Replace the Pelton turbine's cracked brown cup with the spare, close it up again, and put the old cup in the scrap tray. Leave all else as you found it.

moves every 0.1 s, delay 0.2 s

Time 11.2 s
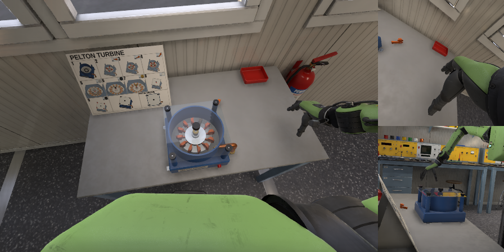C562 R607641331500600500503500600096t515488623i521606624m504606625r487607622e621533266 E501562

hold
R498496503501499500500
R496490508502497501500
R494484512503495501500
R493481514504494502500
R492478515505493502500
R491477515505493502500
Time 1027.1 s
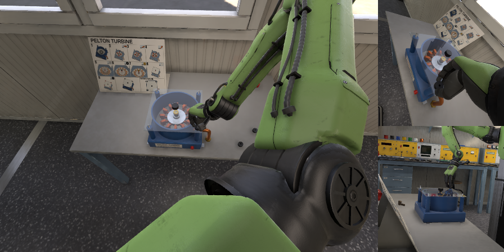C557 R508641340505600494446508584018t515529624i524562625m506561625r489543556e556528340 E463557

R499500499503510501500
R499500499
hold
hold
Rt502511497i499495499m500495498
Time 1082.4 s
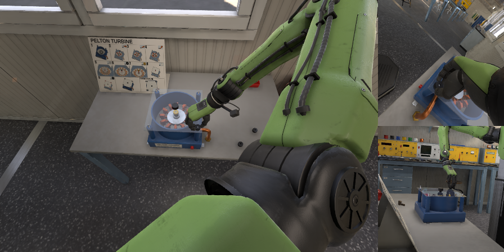C557 R509641339501600502400502493017t516530624i523563625m506562625r490543555e573532333 E463557

R499502500500519501500
R499501500501519500500t503527490
R499501500501518499500
R500500500500518499500
R500500500498518500500
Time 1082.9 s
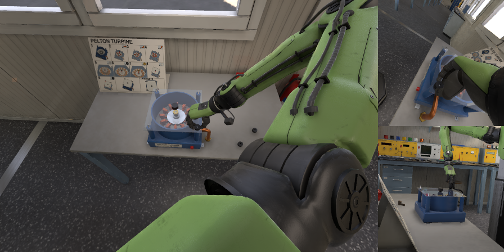C557 R508641340500600500404500528017t515530624i523562624m506561625r490543555e579536331 E463557

R500499500496518501500
R500499500496518500500
R500499501496518498500t505528489
R499499501496518496500
R498499501497517495500t504520494i499493498m499490496
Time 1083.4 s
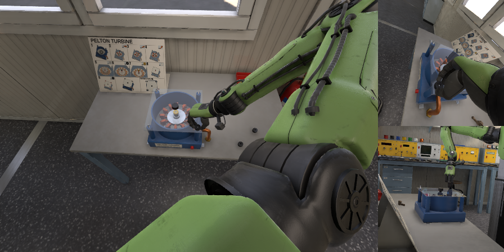C557 R509641340500600495418503557017t514530624i524563625m507562625r490543555e577535331 E463557

R498499500499516496500t503519494m499491496
R498500500501516496500t504523492i498492497m499489495
R498499499502515497500t505526491i498490497m500488495
R498499499503515498500t504523492i498491497m500489496
R499500500504514500500t505525491i498490497m500488495
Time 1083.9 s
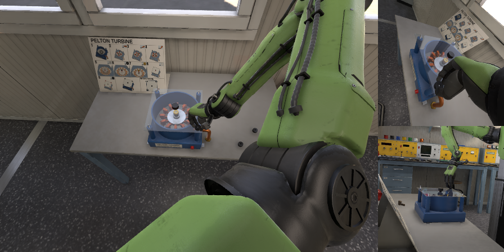C557 R508641340505600492439509579017t515530624i524563625m506562625r490543555e559528339 E463557

R499501500504514501500t506527489i498489496m499486494
R499501500503510501500
hold
Rt507528489
R499500500500501500500
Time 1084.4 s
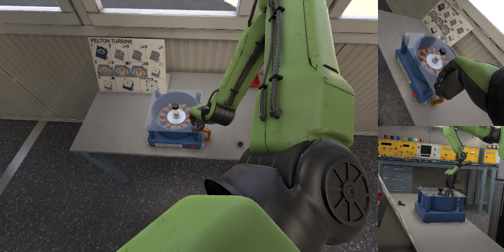C557 R508641340503600497458504591017t513530624i523562625m505562625r490543555e547528342 E463557

hold
hold
hold
Rt504514496i499495498m500493497
R499500501t499500500i500499500m500499500
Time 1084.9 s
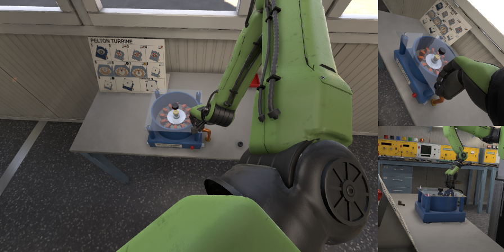C557 R508641340503600497459504591017t514530624i523562625m505562625r490543555e546528342 E463557

Rt500499500i500501500m500501500
Rt500498500i500503500m500503500
Rt501498500i500504500m500504500
Rt501493500i500509501m500510500r500499502
Rt502491500m501510500r500499505
